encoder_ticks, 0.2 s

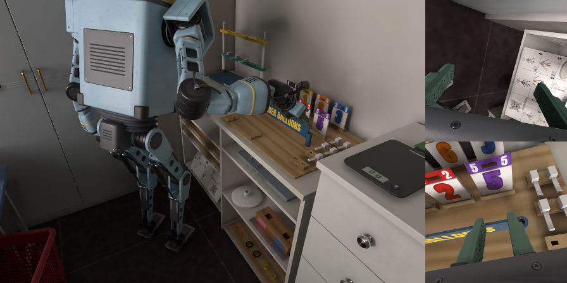R joints -49 23 63 118 62 -41 1, 137 -678 902, 59 -39 -71, -55 -83 0, 30. L joints 1 26 -48 46 -137 -21 -115, 132 298 441, 55 -22 -80, 66 -48 58, 110. Torso joints 474. Base. Camera -882 -819 1435, 74 39 -55, 45 -89 -3
1488,2314,2767,3388,2758,1586,2059,30,2056,2340,1505,2571,487,1804,744,110,474,0,0,2048

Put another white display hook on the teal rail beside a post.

1478,2281,2789,3311,2886,1609,1896,30,2056,2339,1505,2571,487,1804,744,110,474,0,0,2048
